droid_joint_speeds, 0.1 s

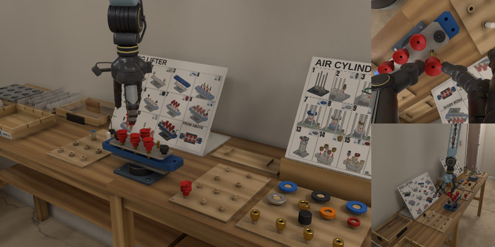R joints -1 65 4 109 -22 5 -21, 631 47 955, 3 2 -100, 70 71 4, 24, tips 0 -25 175, 30 98 175, 0 23 177, -30 105 172. Torso joints 874. Base. Camera -279 -722 1381, 79 50 -36, 53 -85 -1

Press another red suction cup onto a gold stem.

[-0.01, 0.05, -0.01, -0.02, 0.00, -0.03, 0.00, 0.94, 0.000, 0.040, -0.025, 0.000, -0.009, 0.001, 0.000, -0.057, -0.040, 0.000, 0.000, 0.000, 0.000, 0.000, 0.000, 0.00]
